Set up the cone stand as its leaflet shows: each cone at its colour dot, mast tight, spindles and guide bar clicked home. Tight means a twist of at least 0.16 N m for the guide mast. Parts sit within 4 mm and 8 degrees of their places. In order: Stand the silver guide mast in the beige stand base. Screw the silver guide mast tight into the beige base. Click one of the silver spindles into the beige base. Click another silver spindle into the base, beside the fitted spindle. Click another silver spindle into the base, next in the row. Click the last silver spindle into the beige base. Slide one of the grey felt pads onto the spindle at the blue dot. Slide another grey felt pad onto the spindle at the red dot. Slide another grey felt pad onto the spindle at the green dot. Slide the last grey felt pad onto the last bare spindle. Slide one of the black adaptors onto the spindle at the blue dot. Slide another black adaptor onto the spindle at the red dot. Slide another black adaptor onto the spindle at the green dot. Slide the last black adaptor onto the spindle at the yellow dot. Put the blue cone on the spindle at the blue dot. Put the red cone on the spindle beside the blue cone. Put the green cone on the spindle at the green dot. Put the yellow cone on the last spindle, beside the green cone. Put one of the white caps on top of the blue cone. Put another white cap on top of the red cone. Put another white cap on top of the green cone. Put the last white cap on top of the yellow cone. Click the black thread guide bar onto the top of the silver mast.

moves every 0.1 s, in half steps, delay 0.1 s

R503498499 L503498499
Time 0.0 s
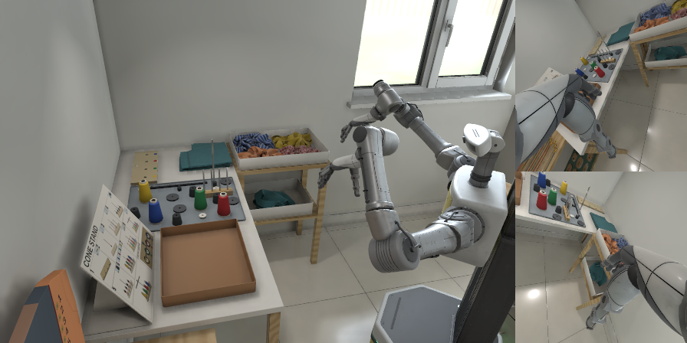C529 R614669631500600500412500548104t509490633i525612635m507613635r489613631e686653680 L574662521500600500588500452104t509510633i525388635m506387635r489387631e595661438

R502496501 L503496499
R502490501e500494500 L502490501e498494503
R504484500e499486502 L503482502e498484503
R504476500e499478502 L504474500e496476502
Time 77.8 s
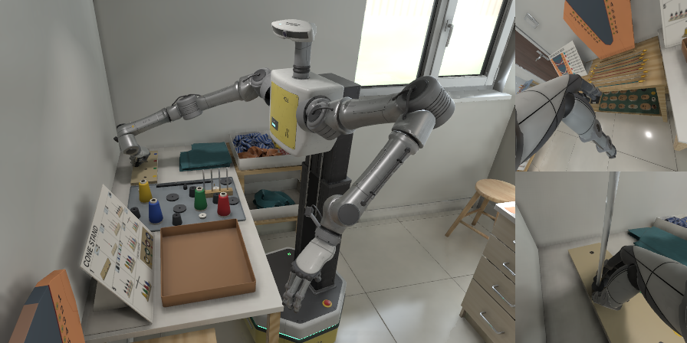C529 R344725676461589525555500584019t515531634i526566637m507565635r489546561e421643666 L535682425500600500566500575104t509510633i525388635m506387635r489387631e605568467

Rt500518495
Rt500518495
Rt500518495
Rt500515496i498488496m500493498
R500498500499498502500t500506499i499495499m500497499
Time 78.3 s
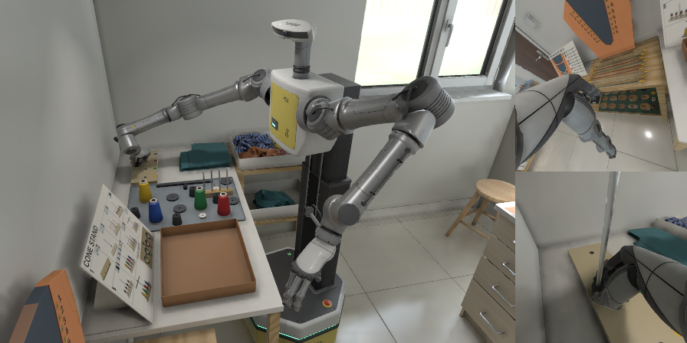C529 R344725676461589526555500584019t515530634i526566637m507565635r489547560e421643666 L535682425500600500566500575104t509510633i525388635m506387635r489387631e605568467

R499498497499496502500t500499500i500501500m500501500
R498500499499490502500
R499500502500482500500t500499500m500501500
R499498506500454500500t500499500i499500500e514484572
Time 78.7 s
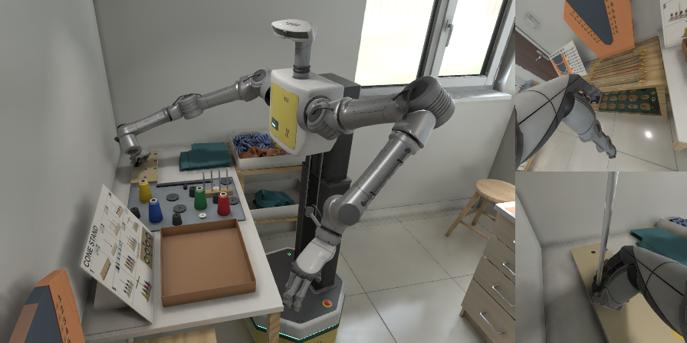C529 R344725676459588523550500587022t515529634i527568637m507567635r489547560e422643669 L535682425500600500566500575104t509510633i525388635m506387635r489387631e605568467

R500498512499420502500t500497500i499501500m500502500
R502500515499400502500t499494500i499505499m500506499r500499502
R502500515498394499500t499496500i499508498m500507499r500499505
R500498512498394499500t500499500i500506499r500499506
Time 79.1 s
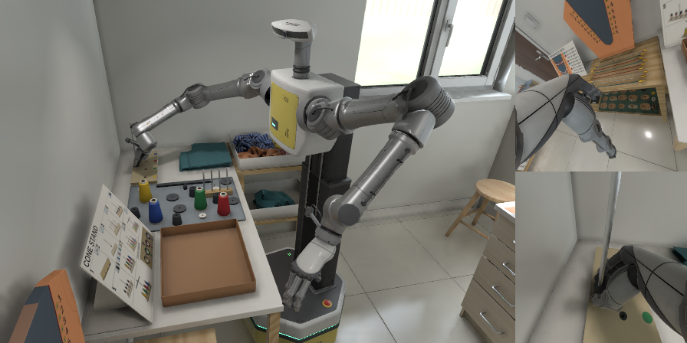C529 R343725677453588496492500600030t514526634i526571636m507572635r489546561e428637691 L535682425500600500566500575104t509510633i525388635m506387635r489387631e605568467

R498498511498394499500i500502499m500502500r500499506
R497498508498404499500t500502500m500499500r500499505
R499498506497422501500i500499500r500498504
R500498504497434501500r500499503
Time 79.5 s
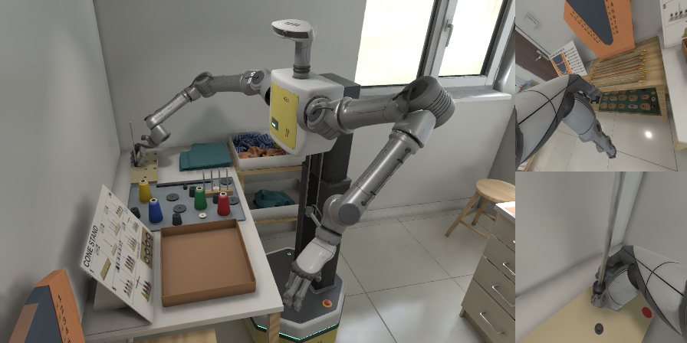C529 R342726677469589466427500568033t515526634i526575635m507575635r489544569e436628708 L535682425500600500566500575104t509510633i525388635m506387635r489387631e605568467

R497494505499458502500
R497492505498484503500m500501501
hold
R503498502
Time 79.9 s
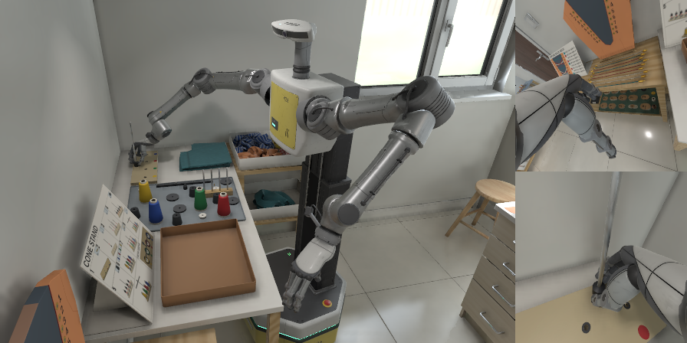C529 R342725677478588459412500548032t515526634i526575635m507575635r489544571e436624709 L534682425500600500566500575104t509510633i525388635m506387635r489387631e604568467

Rt500501500i500499500m500499500
Rt501504500i500495500m500496500
Rt501505500i500495500m500495500
R502498501500502500500t500501500i500495500m500495500
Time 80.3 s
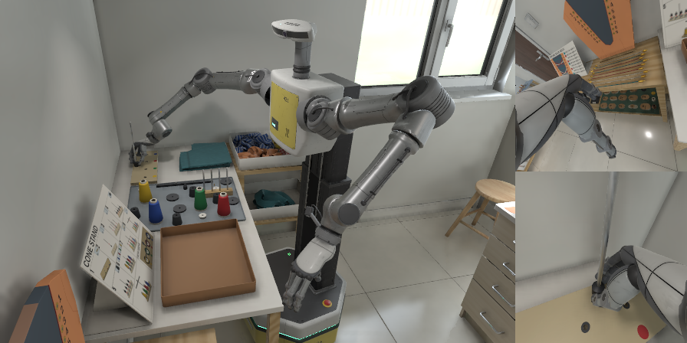C529 R342725677477588458412500548029t515527634i526572636m507572635r489544571e436624709 L535682425500600500566500575104t509510633i525388635m506387635r489387631e604568467

R502498501t500499500i500495500m500495500
Ri500495500m500495500
R503498499500502500500i500494500m500495500
R503500499500506500500i500494500m500495500
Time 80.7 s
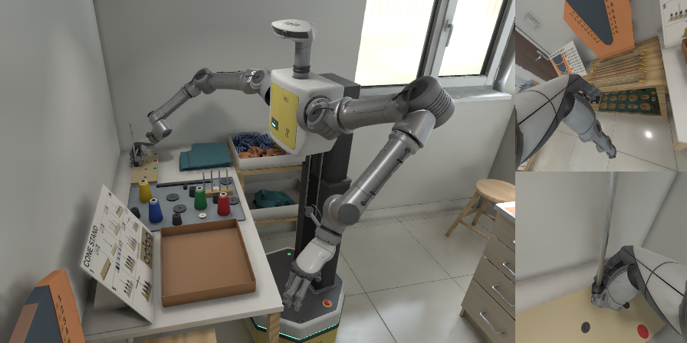C529 R342725678477588459413500549024t515527634i526567636m507567635r489544571e436624709 L535682425500600500566500575104t509510633i525388635m506387635r489387631e604568467

R504500498500512500500t500503499i500498499m500499499
R507500497500530500500t501511498i499496498m500497498r500500499
R508500498500552500500t502518496i498493497m500494497r500500497
R508498495500574500500t502519495i498490496m499490496
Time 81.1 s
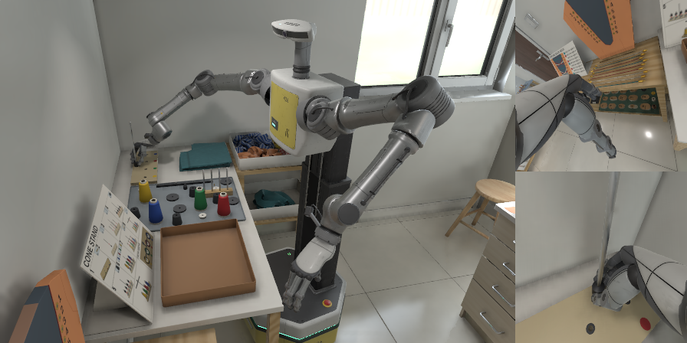C529 R342726677471588463422501563021t515529634i526565636m507566635r489544570e438627711 L534682425500600500566500575104t509510633i525388635m506387635r489387631e604568467

R509496494502590501500t501518495r500500497
R507496493502598501500t501519495i498489497m499490496r500500497
R505498492500600500500t501519495r500500497
R503498488500600500500t501519495r500501497
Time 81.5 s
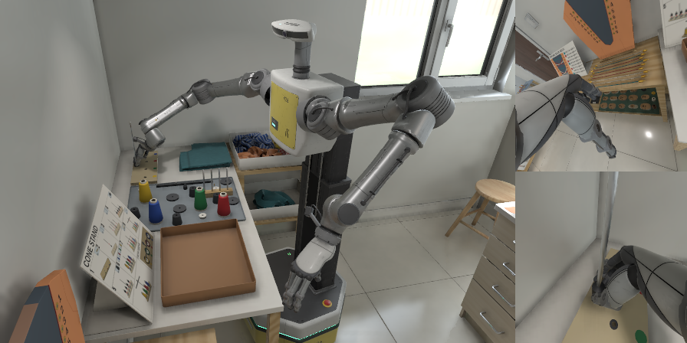C529 R343725677455588485470501595019t515529634i526564635m506565635r489544567e434635702 L534682425500600500566500575104t509510633i525388635m506387635r489387631e605568467

R501498487503598499500t501520494r500501497
R500498488503584499500t501520494r500501497
R499498490501566498500t501520494r500501497
R501498494500540500500t501519495
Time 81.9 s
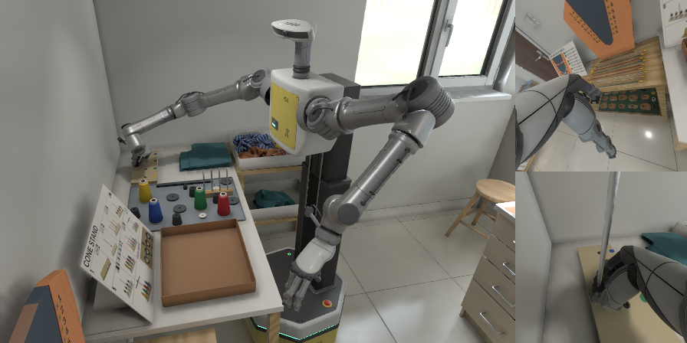C529 R343725677458588520544500590019t515529634i526564636m506565635r489545563e424643677 L534682425500600500566500575104t509510633i525388635m506387635r489387631e604568467

Rt501519495i498489496r500501498
Rt501518495r500501499
Rt501518495
Rt501516496i498490497m500492497
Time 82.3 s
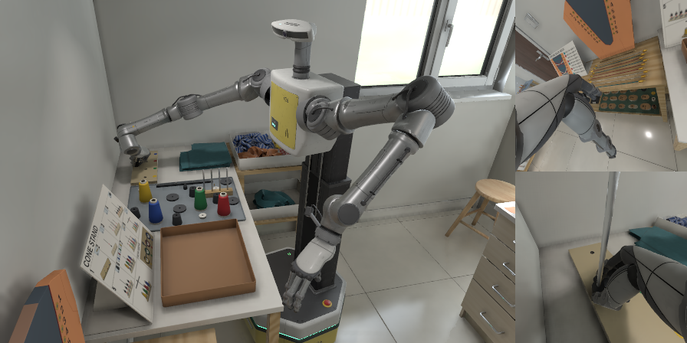C529 R344725676461588525554500584019t515530634i526565636m506565635r489546560e422644667 L534682425500600500566500575104t509510633i525388635m506387635r489387631e605568467

Rt500507499i499496499m500496499
R501498498500498500500t500499500i500501500m500501500
R501498498500490500500
R502498501500482500500t500499500
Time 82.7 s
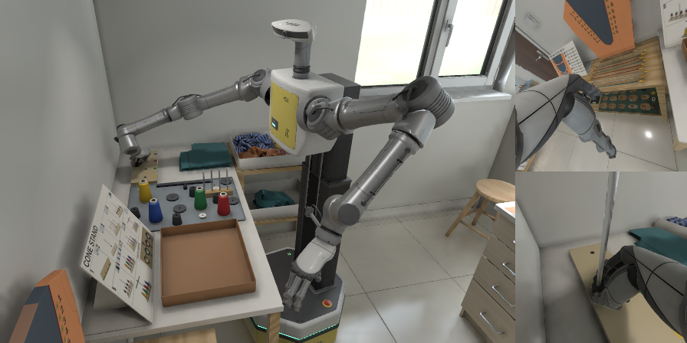C529 R344725676460588525553500585022t515529634i527567637m506567636r489546560e422644667 L535682425500600500566500575104t509510633i525388635m506387635r489387631e605568467

R499496506499454502500t500499500i499500500m500500499e515478578
R500498512499420502500t500497500i499501500m500501500
R504500517498402499500t499495500i499505499m500506499r500499502
R502500515498396499500t499497500i500508499m500508500r500499505
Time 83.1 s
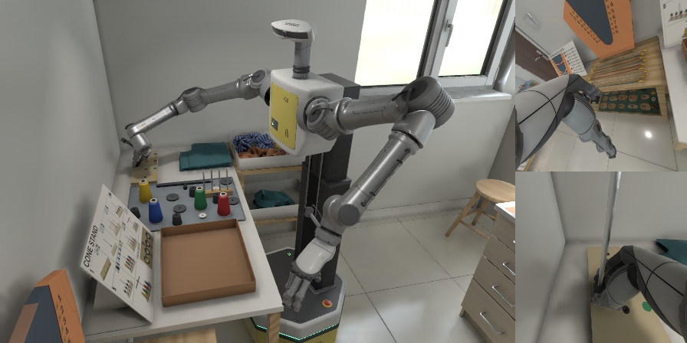C529 R343725677453588506511500599025t515527634i526568637m506569636r489546560e425640684 L534682425500600500566500575104t509510633i525388635m506387635r489387631e605568467

R500498512498394499500t500499500i500506499r500499506
R498498511498394499500t500502500m501502500r500499506
R496498510498406499500m501499500r500499505
R497498508497422501500r500499504
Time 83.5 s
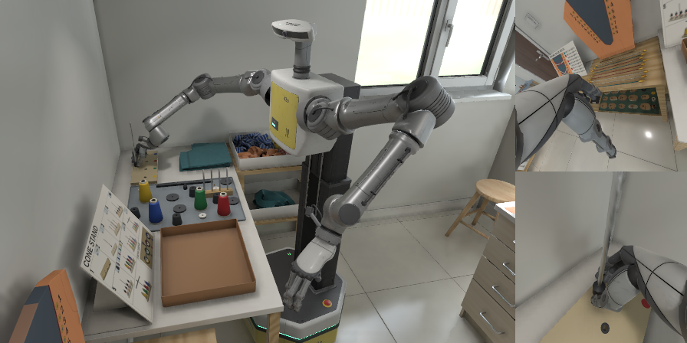C529 R343726677464589471438500579034t514525634i526575635m507576635r489545567e435630706 L535682425500600500566500575104t509510633i525388635m506387635r489387631e605568467

R499498506497434501500t500501500m500499500r500499503
R497496505499458502500
R494494506498484503500
Ri500499500
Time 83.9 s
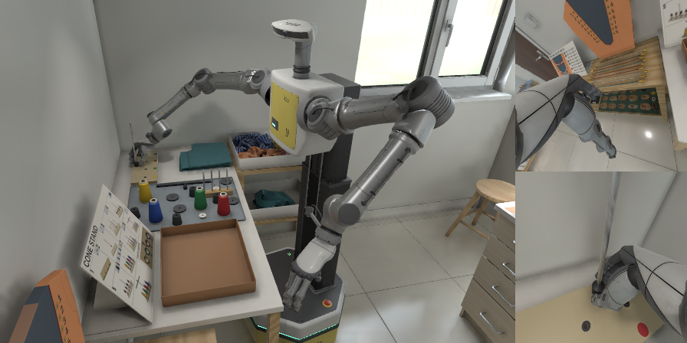C529 R342726677478589459413500548032t515527634i526575635m507574635r489543571e436624709 L535682425500600500566500575104t509510633i525388635m506387635r489387631e605568467

hold
hold
hold
Ri500497500m500497500
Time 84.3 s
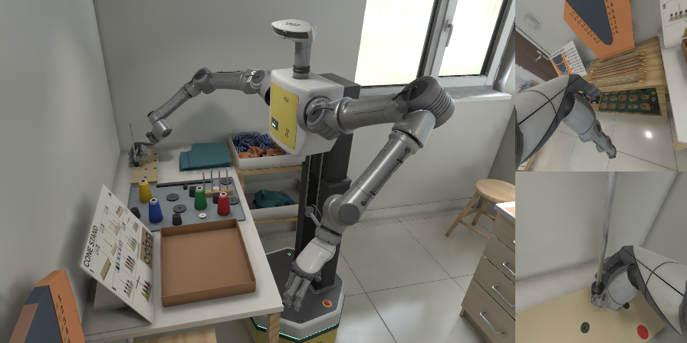C529 R342725678477588458412500548032t515526634i526574635m507574635r489543571e436624709 L535682425500600500566500575104t509510633i525388635m506387635r489387631e605568467

Ri500495500m500495500
R503498499m500495500
R503498499500502500500i500495500m500495500
Ri500495500m500495500
R503498499500502500500i500495500m500495500
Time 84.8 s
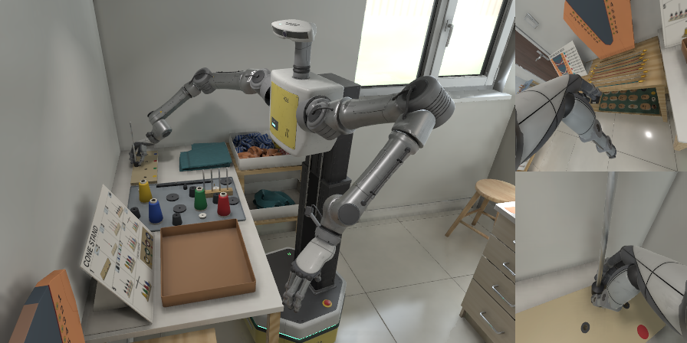C529 R342725678477588459413500549027t515526634i526569635m507569635r489543571e436624709 L534682425500600500566500575104t509510633i525388635m506387635r489387631e605568467

R503500499500506500500i500495500m500495500
R506500499500516500500i499499500m500498500
R508500498500534500500t501509499i499497499m500498499
R508500498500556500500t501515497i498493498m499494497r500500497
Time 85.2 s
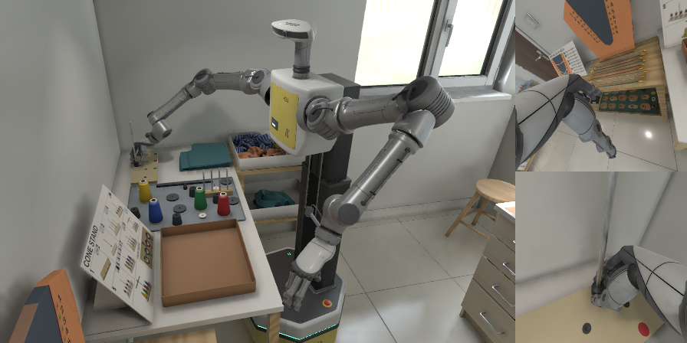C529 R342725678475588460416501554023t515526634i526565636m507565636r489543571e437625710 L534682425500600500566500575104t509510633i525388635m506387635r489387631e605568467

R508498495502578501500t502520494i498490496m499491495
R507498493502592501500t501518495r500500497
R506498490502598501500t502520494i498488496m500490496r500500497
R505496489502600501500t502520495i498489497r500500497
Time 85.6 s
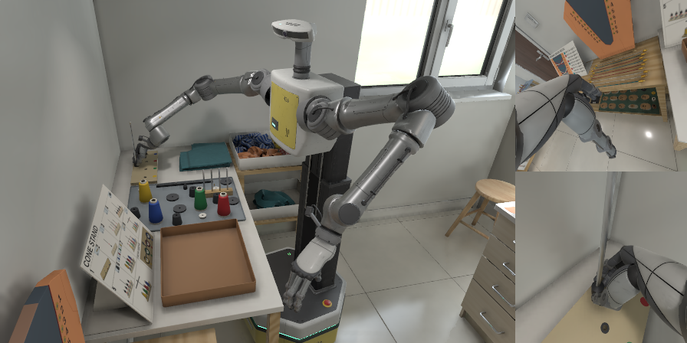C529 R343726678460588475448501585020t515529634i526565636m506565635r489543568e435633706 L535682425500600500566500575104t509510633i525388635m506387635r489387631e605568467

R503496488500600500500t501520495r500500497
R498496487501596498500t501520495r500501497
R497496489501582498500t501521494r500501497
R499498490502562501500t501520494r500501497
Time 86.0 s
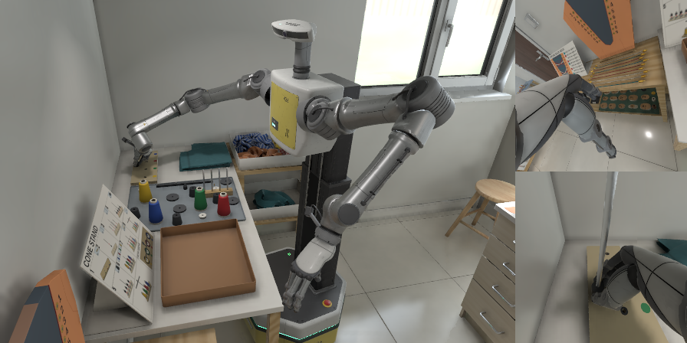C529 R344725677455588512528501596019t515529634i525564636m507564635r489544564e426642683 L535682425500600500566500575104t509510633i525388635m506387635r489387631e605568467

R499498494502534501500t501520494
Rt501519495r500501498
Rt501519495i498488496
Rt501519494r500502499
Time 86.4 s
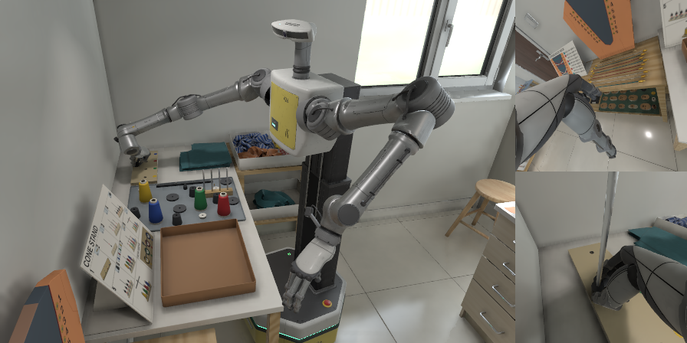C529 R344726676461588526555500584019t515530634i526565636m507565635r489545561e422644667 L534682425500600500566500575104t509510633i525388635m506387635r489387631e604568467

R502498501500500500500t501519494
Rt501519494
Rt501519495
Rt501519495
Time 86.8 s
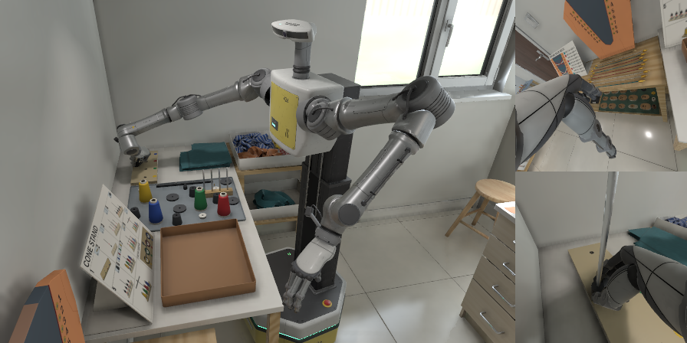C529 R344726676461588526555499584019t515530634i526565636m507565635r489547560e422644667 L535682425500600500566500575104t509510633i525388635m506387635r489387631e605568467

Rt500516496i498489496m499492497
R500498500499498502500t500507499i499496499m500497499
R498498499499496502500t500500499i500501500m500501500
R498498499500490500500t500499500
R499498502500482500500i500501500
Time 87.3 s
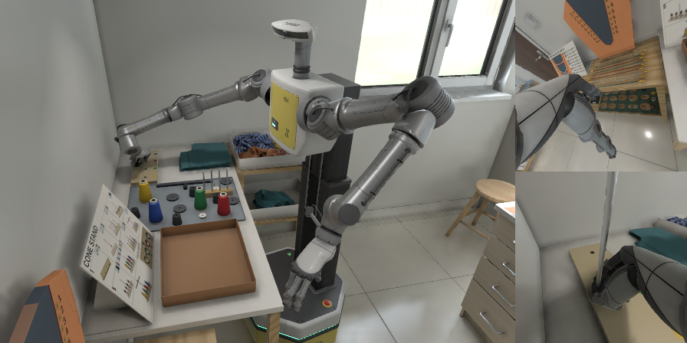C529 R344725676460588525553500585022t515529634i526567637m507566636r489547560e422644668 L535682425500600500566500575104t509510633i525388635m506387635r489387631e605568467

R499496506499454502500t500499500m500500499e513482577
R500498512499420502500t500498500i500501500m500501500
R502500515498402499500t499495500i499505499m500505499r500499502
R503500514498396499500t499496500i499508499m500508499r500498506
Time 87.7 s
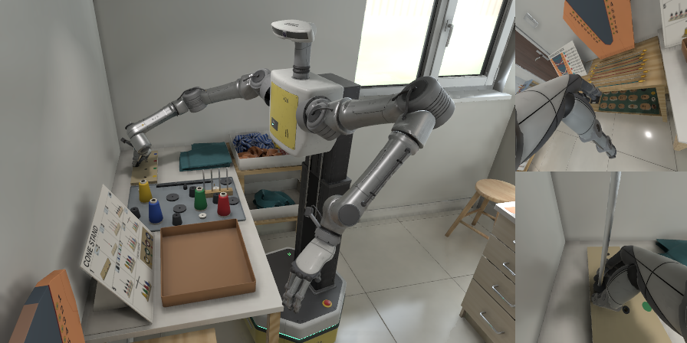C529 R343725677453588506512500599025t515527634i526568637m507569636r489547560e425640684 L534682425500600500566500575104t509510633i525388635m506387635r489387631e605568467

R502498513498392499500t500498500i499506499m500506499r500497507
R498498511498392499500t500501500m500502500r500498507
R497498508498404499500t500503500r500499505
R500500507498422499500i500499500
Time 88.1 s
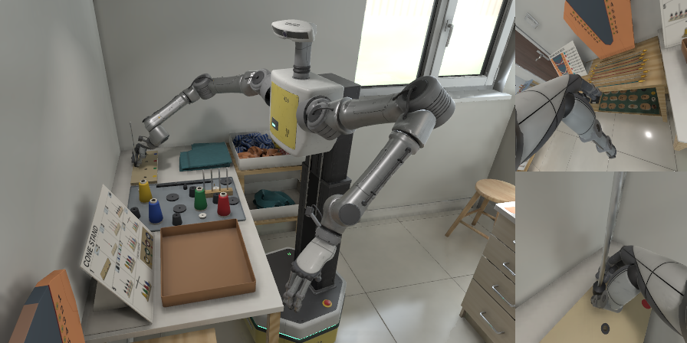C529 R343726677464589471438500578034t514525634i525575635m507575635r489544568e435630706 L535682425500600500566500575104t509510633i525388635m506387635r489387631e605568467

R500498504497434501500r500500502
R497494505498458503500
hold
hold
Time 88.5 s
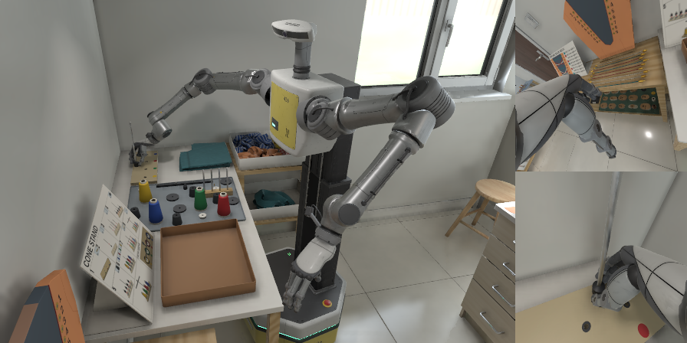C529 R342725677477589459412500548032t515527634i525574635m507575635r489544571e436624709 L534682425500600500566500575104t509510633i525388635m506387635r489387631e605568467

hold
hold
hold
Rt500503500i500497500m500497500
Rt501505500i500495500m500496500
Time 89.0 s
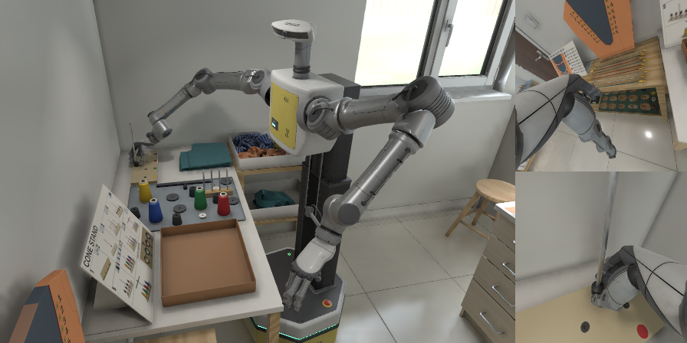C529 R342725678477588459412500548032t515527634i525574635m507574635r489544571e436624710 L535682425500600500566500575104t509510633i525388635m506387635r489387631e605568467

Rt500501500i500495500m500495500
Rt500499500i500495500m500495500
R502498501500502500500i500495500m500495500
R503500499500504500500i500495500m500495500
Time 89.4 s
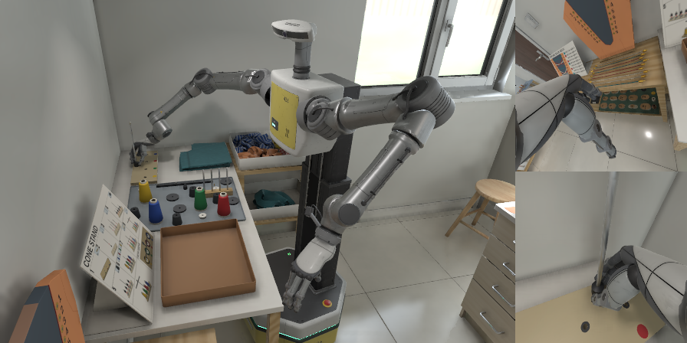C529 R342725678477588459413500548025t515527634i525568636m507568635r489544571e436624710 L535682425500600500566500575104t509510633i525388635m506387635r489387631e605568467

R504500498500506500500i500494500m500495500
R506500499500514500500t500502500i500499500m499500500
R507500497500534500500t501508499i499496499m500498499r500500499
R508500495500556500500t501514497i499494497m500495497r500500497
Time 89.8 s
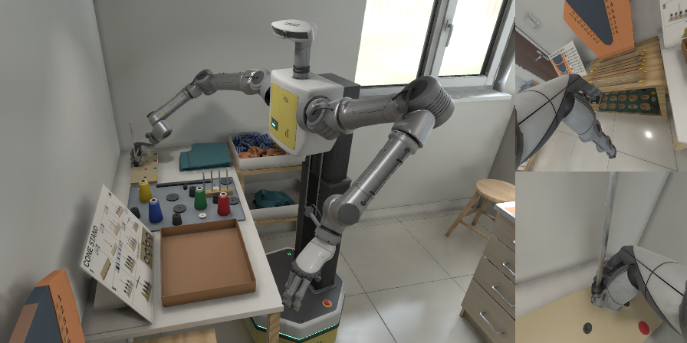C529 R342725678474588461418500557023t515527634i526566636m507566636r489544571e437626711 L534682425500600500566500575104t509510633i525388635m506387635r489387631e605568467

R508498495500578500500t501517496i499491497m500493497
R507498493500594500500t501515496m499492497r500500497
R506496490502598501500t501516496i498490497m499491497r500500497
R505496489503600499500t501516496m500492497r500500497
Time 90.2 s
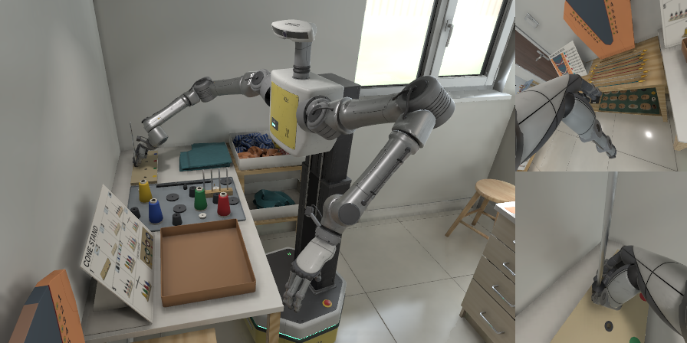C529 R343726677456588482465501593020t515530634i526565636m506565635r489544568e436634706 L535682425500600500566500575104t509510633i525388635m506387635r489387631e605568467

R501498487500600500500t501516496r500501497
R498498487502596501500t501517496r500501497
R498496487503582499500t501516496r500501497
R499498490501562498500t501516496r500501497
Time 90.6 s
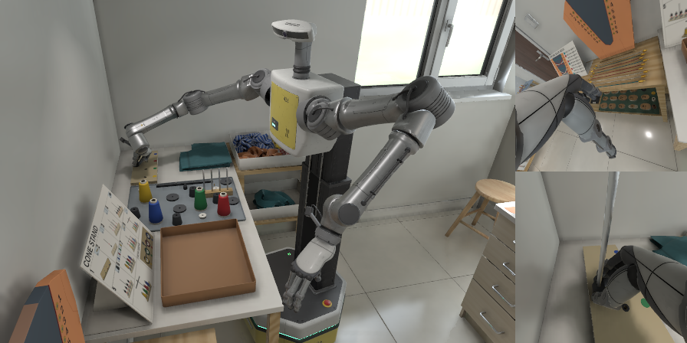C529 R343726677455588513528501596019t515530634i526565636m507565635r489544564e426643682 L535682425500600500566500575104t509510633i525388635m506387635r489387631e604568467

R499498494500534500500t501515496
Rt501515496r500501498
R501496498t501515496i498489496m499491496r500501499
Rt501515496
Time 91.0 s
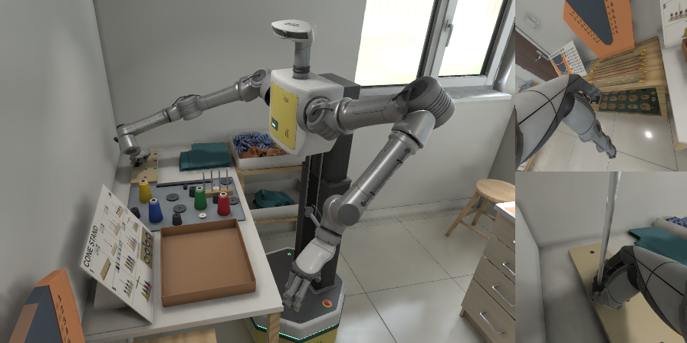C529 R343726676461589525554500584019t515531634i526566636m507566636r489546561e422644667 L534682425500600500566500575104t509510633i525388635m506387635r489387631e605568467

Rt501515496
R503498499t501515496
Rt501515496
Rt501515496
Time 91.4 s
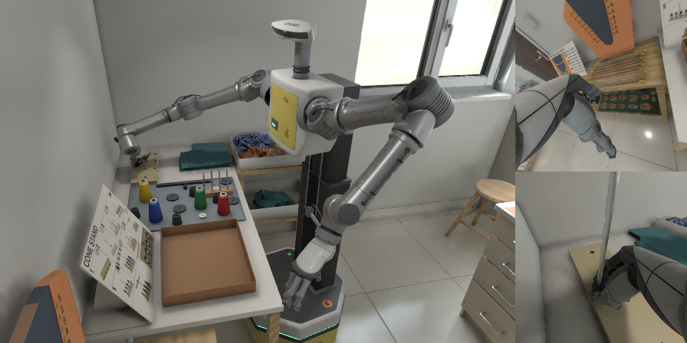C529 R343726676461588525554500584019t515531634i526566636m507566635r489546560e422644667 L535682425500600500566500575104t509510633i525388635m506387635r489387631e605568468

Rt501515496
Rt501513497i498491497m500492497
Rt500505499i499496499m500497499
R501496498500496500500t500499500i500501500m500501500
R501496498500490500500
R502496501499482502500t500499500m500501500e499488528
R503496507499456502500t500499500i500500499e510470575
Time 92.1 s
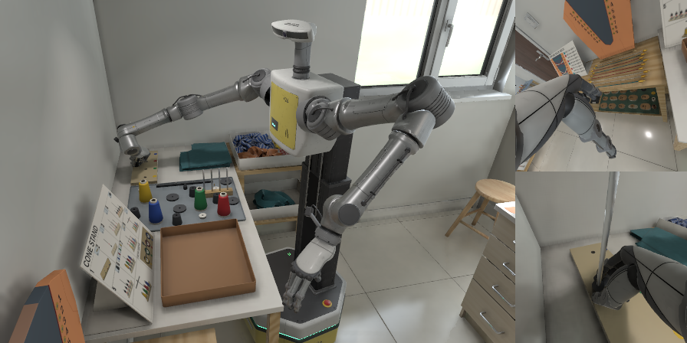C529 R343725676460588525552500585022t515530634i527568636m507567636r489546560e422644669 L535682425500600500566500575104t509510633i525388635m506387635r489387631e605568468

R506498513500424500500t500497500i500501500m500502500
R508500517500406500500t499495500i499505499m500506499r500499502
R506500518498398499500t499496500i499507499m500508499r500499505
R504498517498394499500t500499500i499504500m500505500r500497507
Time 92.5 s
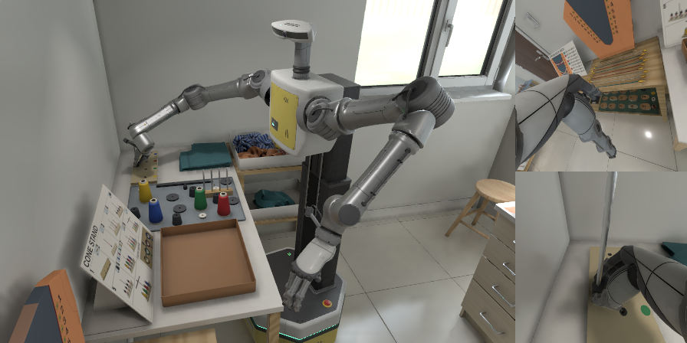C529 R344725677452588502504499600027t515527634i527571636m507570636r489546561e427636691 L535682425500600500566500575104t509510633i525388635m506387635r489387631e605568468

R499498516498392499500t500501500m500501500r500498507
R499498513498400499500t500502500i500499500r500499505
R498498511498416499500r500500504e512462526
R496498510497430501500e494466501
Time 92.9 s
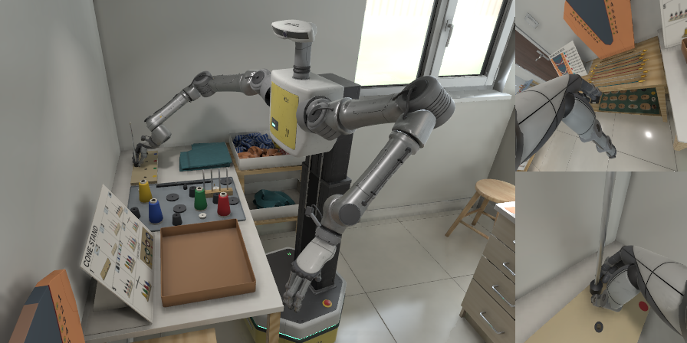C529 R344726678463589472439500579033t514526634i526575636m507575635r489543568e436626709 L535682425500600500566500575104t509510633i525388635m506387635r489387631e605568468

R496496507498458503500e493484496
R497494505m500501501e497496498
Re498500499
hold
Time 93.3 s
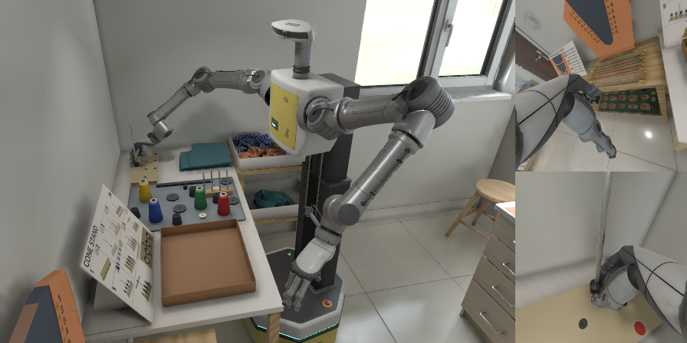C529 R343726678477588459412500548031t515527634i526574635m507574635r489543571e435622709 L534682425500600500566500575104t509510633i525388635m506387635r489387631e605568467

Rt500502500i500499500m500498500
Rt501505500i500495500m500495500
Rt501505500m500495500
Rt501505500i500495500m500495500
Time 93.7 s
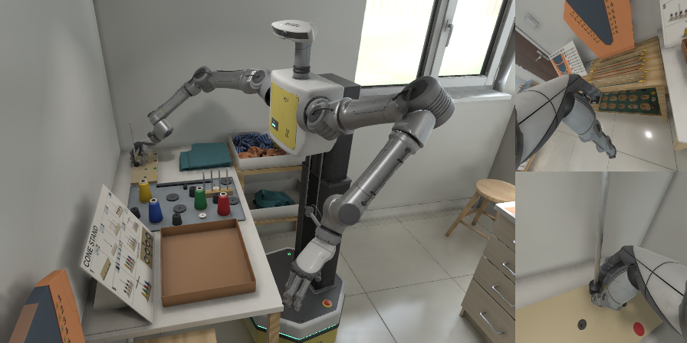C529 R343725679477588459412500548028t515529634i526573635m507573635r489543571e436622709 L535682425500600500566500575104t509510633i525388635m506387635r489387631e605568468

R502498501500502500500t500499500i500495500m500495500
Rt500499500i499500500m500495500
R503498499500502500500m500495500
R504500498500506500500m500495500
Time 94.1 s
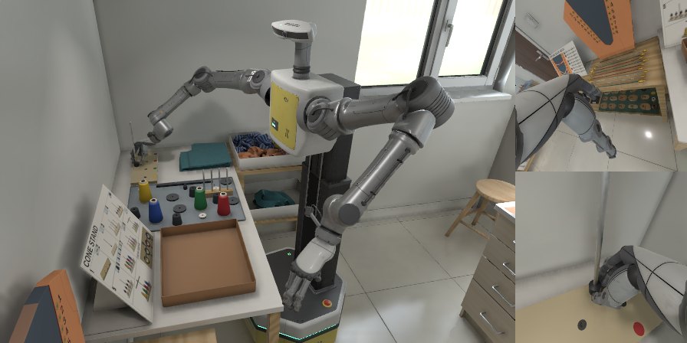C529 R343725679477588459413500549022t515529635i526569636m507566635r489543571e436622709 L535682425500600500566500575104t509510633i525388635m506387635r489387631e605568468

R504500498500516500500m500495500
R506500494500536500500t500503500i500499500m500499500
R507498493500556500500t501509498i500496499m500497498r500500499
R505498489500576500500t501514496i500493498m500495496r500500497
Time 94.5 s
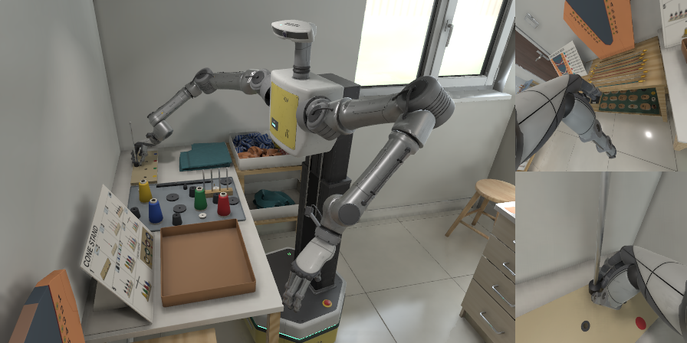C529 R344726679473588461418500557021t515529635i525570636m507562636r489543571e437625711 L534682425500600500566500575104t509510633i525388635m506387635r489387631e605568468

R502496485500592500500t502517495i499492498m499492496
R499496483502598501500t501517495i499494498m499494497r500500497
R493496481502600501500t501517495m500496499r500500497
R489496484499600502500t502517495m500496498r500500497
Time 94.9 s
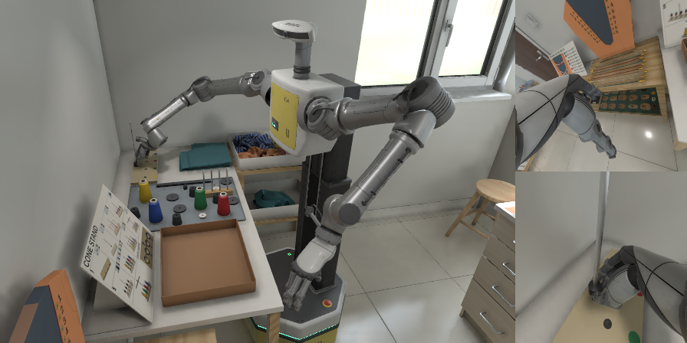C529 R345726678455589487473500596016t515531634i525567635m506560634r489543568e432634701 L535682425500600500566500575104t509510633i525388635m506387635r489387631e605568467

R487496487499596502500t501517495r500500497
R489496491502580501500t501516495r500501497
R492496495502560501500t501516495i499494498r500501497
R496496500501534503500t501515496i499493498r500501497
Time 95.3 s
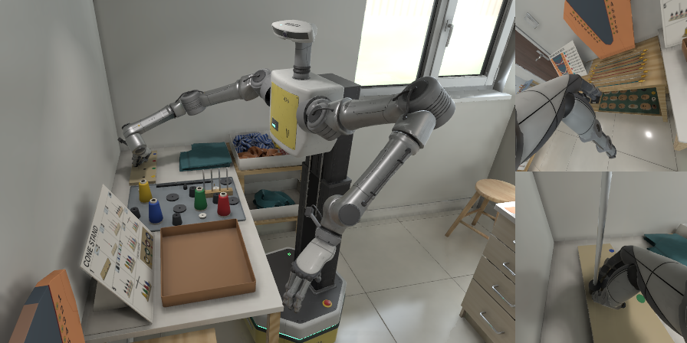C529 R344726676458589519541500591016t516532634i525568635m506561634r489544564e423642675 L535682425500600500566500575104t509510633i525388635m506387635r489387631e605568468

R498496503501512503500t501515496
Rt501514496m500494498r500501498
Rt501515496
R502498501500500500500t501515496r500502499
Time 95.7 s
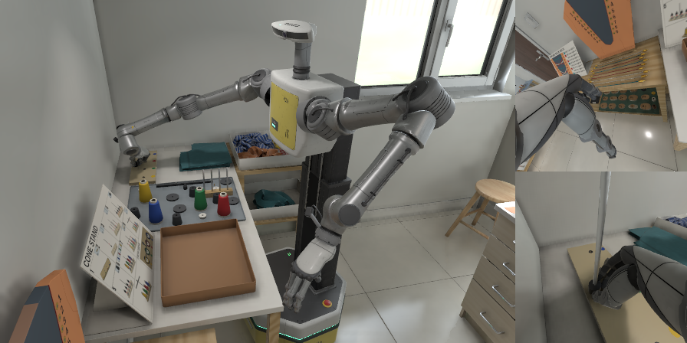C529 R343726675461589525554500584016t516532634i525568635m506561634r489545561e421643666 L535682425500600500566500575104t509510633i525388635m506387635r489387631e605568468

Rt501515496
R501498503t501515496
Rt501514496
R503498502t501514496m500496498
